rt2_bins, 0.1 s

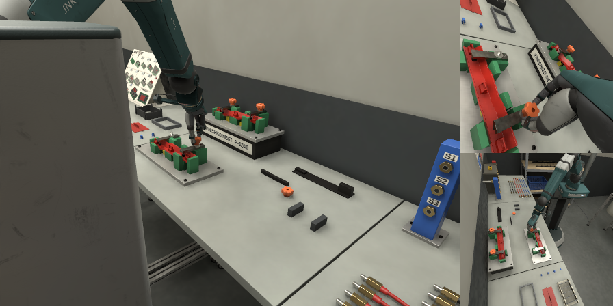R 490 -480 92, 0 0 -100, 65 -76 0, 16, tips 17 26 124, 15 70 125, 7 43 72. Base. Camera -302 -76 445, 75 -51 -42, -55 -83 3

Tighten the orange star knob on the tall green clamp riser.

0 128 128 128 128 128 128 202 123 128 128 132 128 128 128 128 128 128 128 128
